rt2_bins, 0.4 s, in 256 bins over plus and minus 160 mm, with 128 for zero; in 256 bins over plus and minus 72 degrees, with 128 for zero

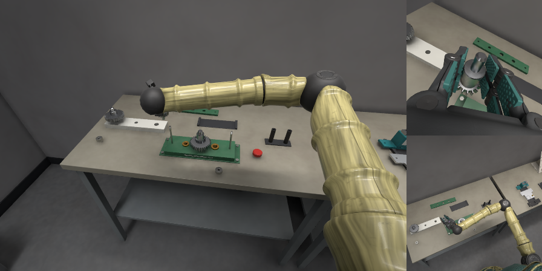R 888 -32 205, 84 -10 -54, -12 -99 -1, 32. Base. Head -14 40. Camera 133 -21 649, 74 -19 -65, -25 -97 0

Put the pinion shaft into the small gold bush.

0 77 78 139 128 128 106 255 128 128 128 128 128
